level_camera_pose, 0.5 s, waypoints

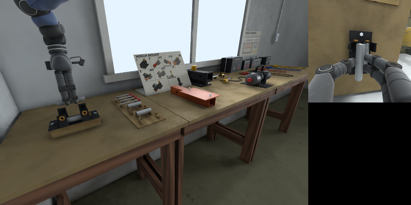R -351 183 537, 8 98 -16, 50 -18 -84, 16, tips 0 -20 176, 15 19 178, -15 19 178. Camera 311, -2 37 93, 100 5 0
R412546384508598484550482416016t500500500i500500500m500500500

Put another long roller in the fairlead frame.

R410548384508598484551482416001t500521491i500482493m500483494
